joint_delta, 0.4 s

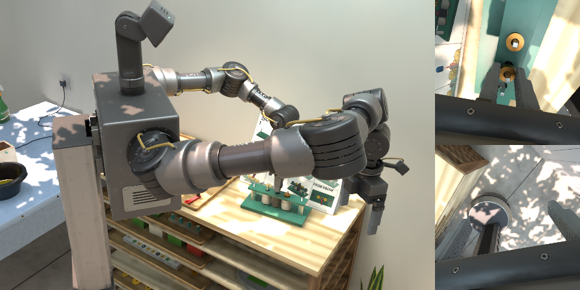R joints 120 42 -115 97 -84 22 141, 533 -353 373, 0 0 -100, 0 -100 0, 110. L joints 87 15 -115 74 -65 4 104, 584 173 110, 0 0 -100, -72 -70 0, 22. Torso joints 901. Base. Camera -66 -1075 1029, 27 84 -47, 95 -30 2

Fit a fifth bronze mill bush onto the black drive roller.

L489496497488507496494492
